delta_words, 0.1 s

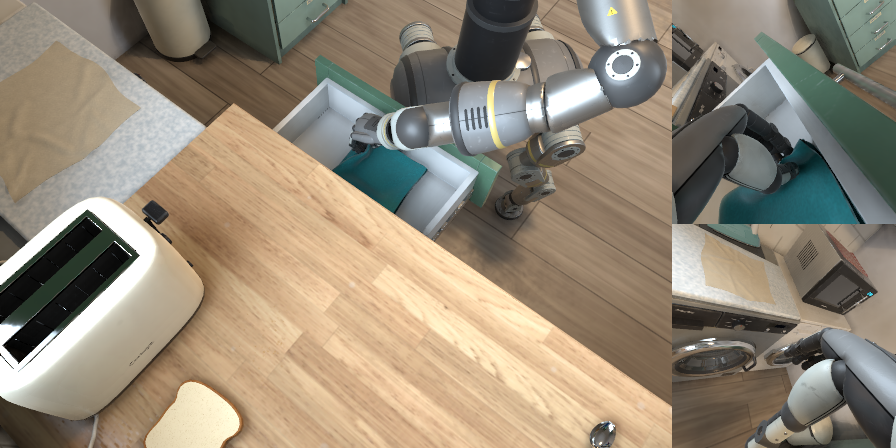R -158 581 932, -1 100 0, -100 -1 -9, 81, tips 13 -10 103, 18 89 104, 3 89 105, -11 90 102, -24 88 86. L 40 897 613, -2 100 8, 77 7 -63, 2, tips 13 -35 103, 18 -49 105, 3 -49 104, -11 -46 102, -23 -47 92. Camera 1696, -3 90 43, 100 4 0

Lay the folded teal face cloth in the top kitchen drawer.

R right 0 L left 2 up 12 near 6 close 2t501489496i499508497m500502499r500501500l500500500
